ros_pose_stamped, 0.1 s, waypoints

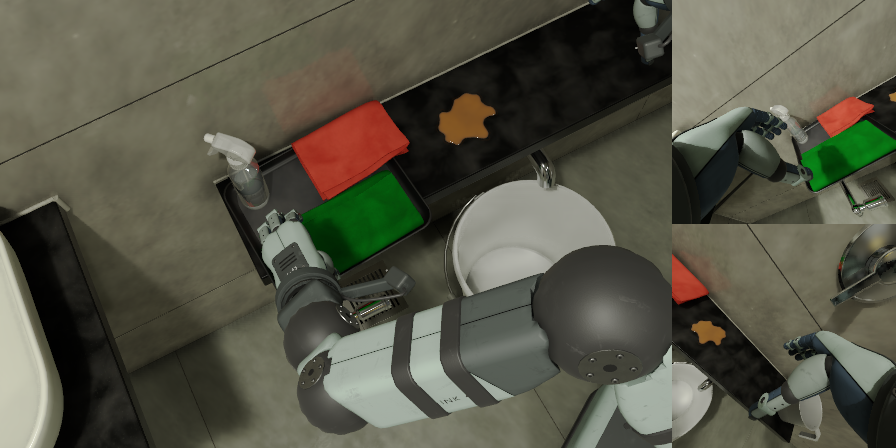R 561 25 864, 0 0 -100, 100 0 0, 81, tips 13 -10 103, 18 89 104, 3 89 105, -11 90 102. L 502 463 815, 25 -25 -94, -96 -17 -21, 64, tips 13 -3 105, 18 -79 106, 3 -80 105, -10 -82 102. Camera 183 512 1629, 38 -10 -92, -44 -89 -9
right_pose: {position: {x: 0.5615, y: 0.0245, z: 0.8637}, orientation: {x: 0.707, y: 0.707, z: -0.001, w: 0.000}}
right_gripper: {position: 0.0806}
right_thumb: {thumb_x: 0.0125, thumb_y: -0.0103, thumb_z: 0.1033}
right_index: {index_x: 0.0178, index_y: 0.0890, index_z: 0.1043}
right_middle: {middle_x: 0.0033, middle_y: 0.0895, middle_z: 0.1053}
right_ring: {ring_x: -0.0106, ring_y: 0.0899, ring_z: 0.1022}
left_pose: {position: {x: 0.5017, y: 0.4626, z: 0.8152}, orientation: {x: 0.744, y: -0.644, z: 0.179, w: 0.015}}
left_gripper: {position: 0.0640}
left_thumb: {thumb_x: 0.0128, thumb_y: -0.0031, thumb_z: 0.1050}
left_index: {index_x: 0.0177, index_y: -0.0791, index_z: 0.1057}
left_middle: {middle_x: 0.0035, middle_y: -0.0804, middle_z: 0.1052}
left_ring: {ring_x: -0.0104, ring_y: -0.0824, ring_z: 0.1021}

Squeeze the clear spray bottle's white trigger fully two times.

right_pose: {position: {x: 0.5612, y: 0.0246, z: 0.8636}, orientation: {x: 0.707, y: 0.707, z: -0.001, w: 0.000}}
left_pose: {position: {x: 0.5662, y: 0.4854, z: 0.7957}, orientation: {x: 0.754, y: -0.592, z: 0.285, w: 0.022}}
left_gripper: {position: 0.0714}
left_thumb: {thumb_x: 0.0128, thumb_y: 0.0026, thumb_z: 0.1042}
left_index: {index_x: 0.0176, index_y: -0.0818, index_z: 0.1057}
left_middle: {middle_x: 0.0034, middle_y: -0.0817, middle_z: 0.1052}
left_ring: {ring_x: -0.0105, ring_y: -0.0816, ring_z: 0.1022}
